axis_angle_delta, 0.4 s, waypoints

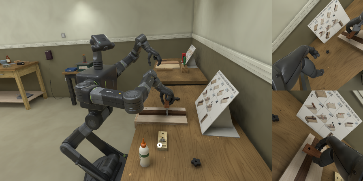R 480 31 963, 0 0 -100, 99 10 0, 24, tips 15 25 124, 23 65 125, 6 65 125, -10 43 56, -22 42 51. L 349 312 1161, 0 0 -100, -100 7 0, 49, tips 15 -15 125, 23 -79 125, 6 -79 125, -10 -40 66, -21 -39 60. Base. Camera 593 -993 1466, -28 89 -37, 96 27 -7

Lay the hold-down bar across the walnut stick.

right position: 0.0 0.1 -0.9; rotation: -0.52 -0.71 0.47 0.2; gripper: 1.0; thumb: 0.2 2.2 -0.7; index: -0.2 -1.2 -0.4; middle: 0.0 -1.1 -0.4; ring: 0.0 0.0 0.0; little: 0.0 0.0 0.0
left position: 0.0 0.0 0.0; rotation: 0.75 -0.66 0.06 0.1; gripper: 4.9; thumb: 0.0 0.0 0.0; index: 0.0 0.0 0.0; ring: 0.0 0.0 0.0; little: 0.0 0.0 0.0
base: 0.0 0.0 0.0
